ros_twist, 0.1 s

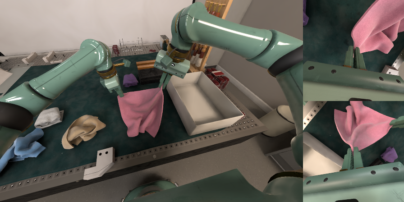R 476 -134 1015, 5 25 -97, 49 84 24, 4. L 552 51 929, 1 -17 -99, -99 -10 1, 4. Base. Camera 174 -18 1291, 63 -15 -76, -22 -97 0

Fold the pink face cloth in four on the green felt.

right_twist: {linear: {x: 0.010, y: 0.001, z: 0.030}, angular: {x: 0.05, y: -0.16, z: 0.62}}
right_gripper: {position: 0.006}
left_twist: {linear: {x: -0.022, y: 0.062, z: 0.074}, angular: {x: -0.12, y: -0.01, z: -0.03}}
left_gripper: {position: 0.003}
cmd_vel: {linear: {x: 0.000, y: 0.000}, angular: {z: 0.00}}
